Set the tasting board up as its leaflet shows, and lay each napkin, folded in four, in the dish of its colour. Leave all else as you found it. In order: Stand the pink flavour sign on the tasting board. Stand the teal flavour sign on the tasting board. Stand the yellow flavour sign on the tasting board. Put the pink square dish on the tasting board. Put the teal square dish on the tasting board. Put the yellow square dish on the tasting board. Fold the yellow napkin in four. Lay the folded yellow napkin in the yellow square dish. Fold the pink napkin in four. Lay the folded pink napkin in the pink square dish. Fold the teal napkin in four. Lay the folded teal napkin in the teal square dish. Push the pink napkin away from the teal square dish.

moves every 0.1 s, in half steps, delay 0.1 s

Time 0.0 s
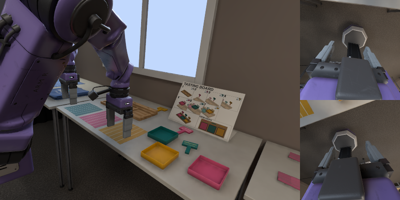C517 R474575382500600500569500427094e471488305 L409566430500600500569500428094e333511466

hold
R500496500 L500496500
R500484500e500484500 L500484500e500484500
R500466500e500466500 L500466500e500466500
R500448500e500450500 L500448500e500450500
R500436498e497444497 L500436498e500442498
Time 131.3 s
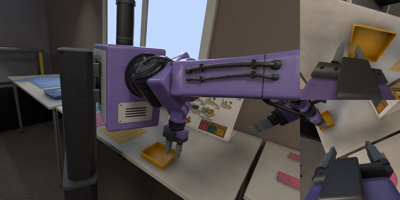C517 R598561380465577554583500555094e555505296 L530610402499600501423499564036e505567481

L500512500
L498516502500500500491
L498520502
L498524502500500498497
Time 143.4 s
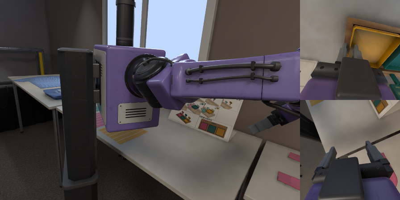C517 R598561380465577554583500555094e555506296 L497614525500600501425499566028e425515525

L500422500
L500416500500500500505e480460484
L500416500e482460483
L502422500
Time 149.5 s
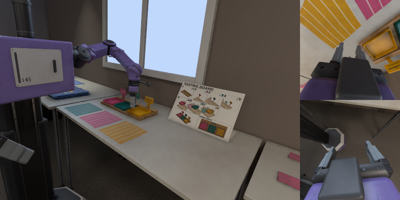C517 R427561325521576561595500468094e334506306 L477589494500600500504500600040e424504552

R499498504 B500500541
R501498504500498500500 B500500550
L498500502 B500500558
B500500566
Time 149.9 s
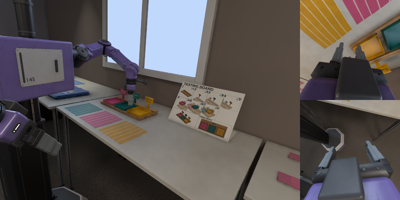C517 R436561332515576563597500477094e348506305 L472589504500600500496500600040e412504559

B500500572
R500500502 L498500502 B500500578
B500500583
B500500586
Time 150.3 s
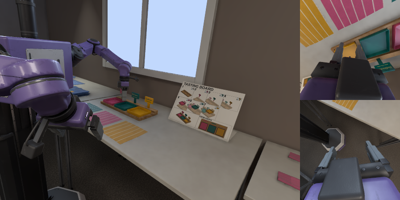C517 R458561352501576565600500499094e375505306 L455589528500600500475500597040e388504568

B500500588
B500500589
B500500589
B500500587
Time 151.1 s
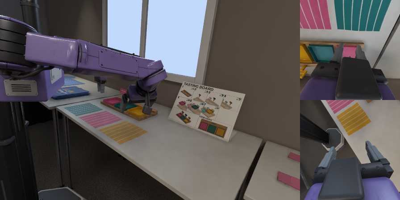C517 R486561406473576559591500542094e434505330 L407589563500600500435500576040e325504569

B500500562
B500500553
R500500498 B500500544
B500500535
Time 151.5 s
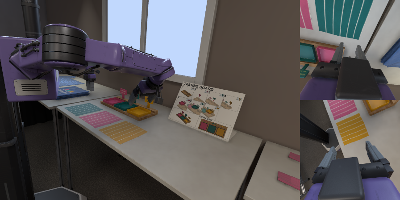C517 R490561433461576552580500560094e452505346 L381589571500600500421500561040e303504561

R501500496 L502500500 B500500525
B500500515
R501500496 L504500499
hold
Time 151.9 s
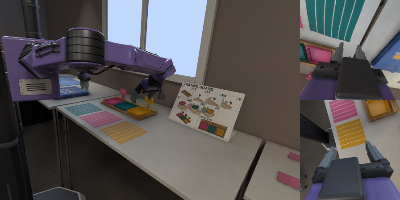C517 R490561443458576549575500566094e459505354 L371589573500600500417500555040e294504557

hold
hold
hold
R498504500500500498500 L505500493500496500500
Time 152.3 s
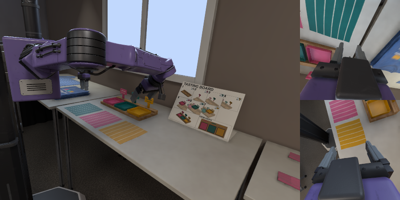C517 R490561443458576549575500566094e459506354 L371589572500600500416500555040e294504557

R496508499498500498497 L511500485500494500500
R492516500495498495507 L525504472500488500500
R490524500492498493496 L537508462500482500500
R488532501492498490500 L551510444500474500500
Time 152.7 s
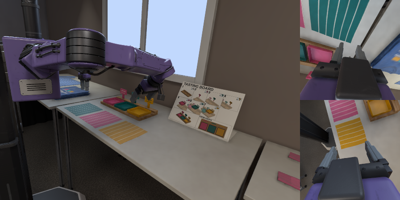C517 R489563443459578547575500566089e459506353 L373590569500600500414500551040e294506558

R488538501489498488496 L563512431500468500500
R483540497487498486500 L571510421500464500500
R481542498487496486495 L574510417500462500500
R479546498487496486500 L578510414500462500500
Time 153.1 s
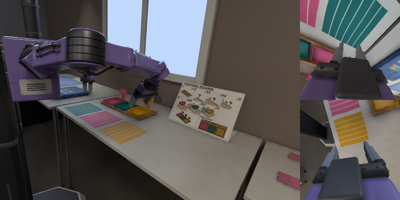C517 R487568443463583542574499567083e459506353 L382591560500600500407500537040e301515564

R477548499487496486496 L580512414500462500500
R477548499485496485500 L580514415500462500500
R479546496485498485496 L578516416500460498500e601594513
R481542496486498484500 L576518414500460498500e603588503
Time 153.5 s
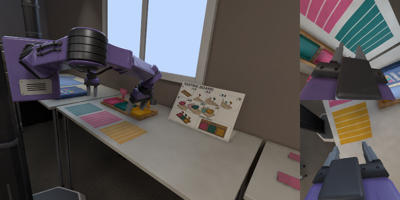C517 R483576442469589534572499569074e459505354 L395593545499600500401499515040e316531570

R480542494487498486496 L573520411500462498500e605584494
R480542494487496486500 L569520410500462500500
R480544494485496487495 L565518411500462500500
R481544496485496485500 L559514410500462500500
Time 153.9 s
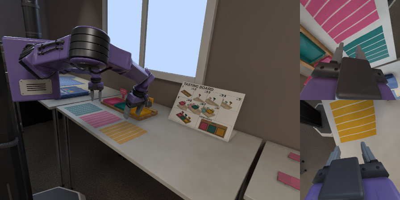C517 R480585442477594525571499571061e460505356 L409597528500600500401500488040e334546569

R481542496485496485496 L554512407500464498504
R479544496486496484500 L551512401500464498500
R479544496487496486496 L547512396500464498500
R479546496487498486500e514496530 L547512392500464500500
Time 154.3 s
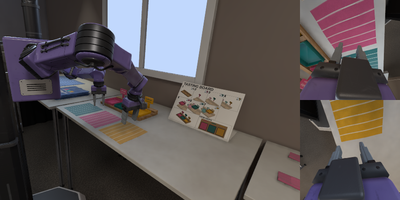C517 R477591441484597517569499572057e462503360 L417599514500600500405500469044e351555564

R480546494487498486496e517496533 L547512392500464500500
R481550496486498484500e519496539 L549514393500466500500e583540429
R481550498486496484496e520494547 L547514396500466498503
R482554500487496486500 L546518398498466498500
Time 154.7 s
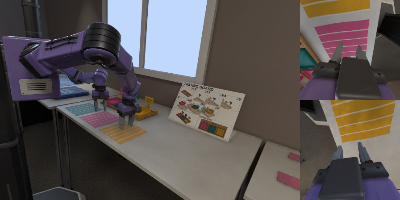C517 R473601440493599508568499573045e465501365 L426602493499600501415500447044e367561553

R484552501489496488500 L545518405498464498500
R484554501492498491500 L542526409498466498496
R488552501 L538534418500470498500
R492544500497500497500 L528546441500478500500
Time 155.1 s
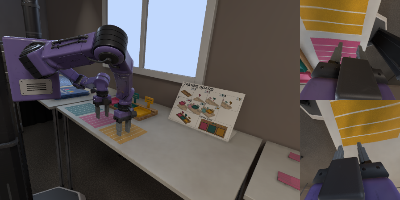C517 R470610441499600501567500575045e469501374 L434605476500600500428500431043e378567539

R496534499 L519554463
R498524498 L511552485
R498516500 L505542495
L502524500500500498500
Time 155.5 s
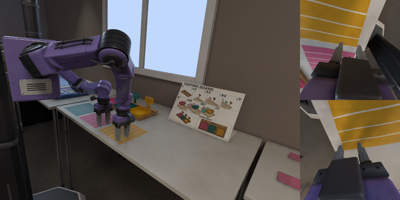C517 R469616440500600500567500575045e471504379 L437614470499600500433499425043e381571530

hold
hold
R500500500
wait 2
L500500500
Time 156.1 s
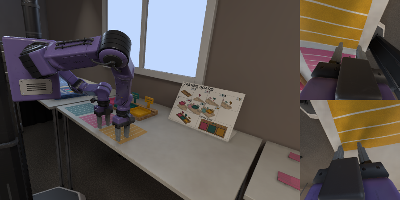C517 R469617440500600500567500575045e471504380 L437616470500600500433500425043e379572529

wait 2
R500500500 L500502500
R500502500 L500504500
R500504500 L500508500
R500506500 L500510500
R500506500 L502512500
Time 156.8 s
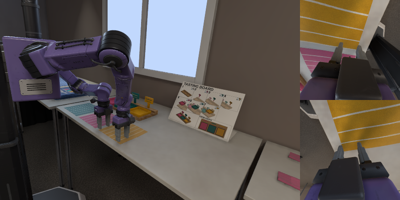C517 R469617440500600500567500575045e471504380 L437617469500600500433500425043e379573529

R500508498 L502512498
R500508498 L502512498
R499510496 L502512500
R500508498 L502512500
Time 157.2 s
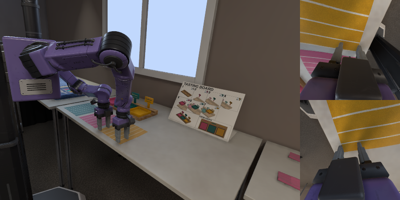C517 R469619440500600500567500575045e471505380 L437619469500600500433500425043e379574528

R500508500 L500510500
R500506502e502510500 L500508500
R500506502
R500504500500500500497
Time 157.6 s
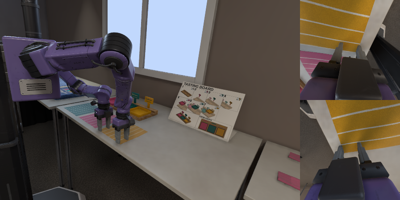C517 R469620440500600500567500575045e472506381 L438620469500600500433500425043e378574528

R500504500500500500496
hold
R502504500500500500503
hold
hold
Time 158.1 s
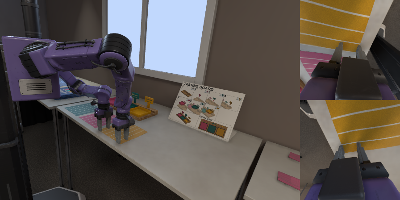C517 R469620440500600500567500575041e472506380 L438620469500600500433500426043e378574528

hold
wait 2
R500504500500500500493 L500508500500500500494
hold
hold
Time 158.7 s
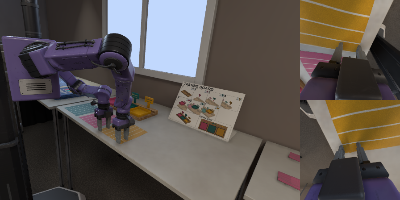C517 R469620440500600500567500575037e472506380 L438620469500600500433500426038e378574528

hold
R502504500500500500495 L500508502500500500495
hold
hold
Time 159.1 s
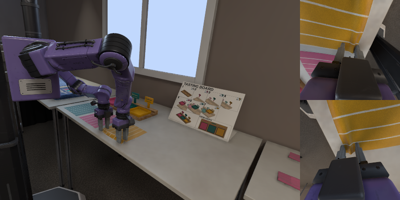C517 R469620440500600500567500575032e472506380 L438620469500600500433500426033e378574528

hold
R502504500500500500495 L500508502500500500494
hold
hold
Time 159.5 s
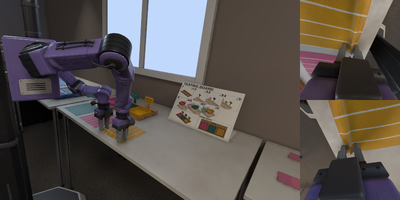C517 R469620440500600500567500575027e472506380 L438620469500600500433500426027e378574528

hold
R502504500500500500494 L500508502500498502494
hold
hold
L498508502500500500500
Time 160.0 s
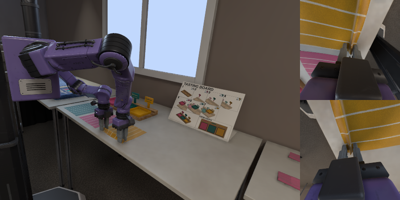C517 R469620440500600500567500575022e472506380 L438620469500600500434500425021e378574528

hold
hold
L500508502500500500504
hold
L500508500500500500497
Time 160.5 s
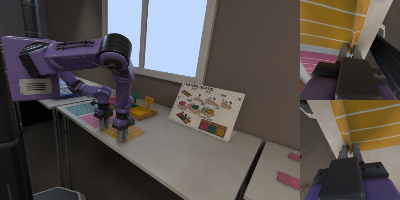C517 R469620440500600500567500575021e472506380 L438620469500600500433500425022e378574528

hold
hold
hold
hold
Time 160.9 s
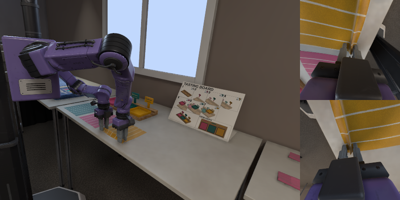C517 R469620440500600500567500575022e472506380 L438620469500600500433500425022e378574528

R500504500500500500494 L500508502500500502494
hold
hold
hold
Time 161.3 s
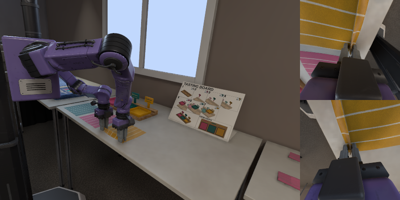C517 R469620440500600500567500575016e472506380 L438620469500600500433500426016e378574528

R502504500500500502495 L500508502500500500494
hold
hold
R500504500500500500500
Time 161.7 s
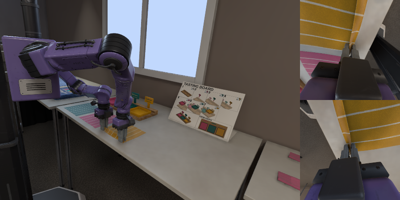C517 R469620440500600500567500575011e472507380 L438620469500600500433500426010e378574528

R500504500500500500497 L498508502500500500497
hold
hold
R500504498500500500495 L500508502500498500495
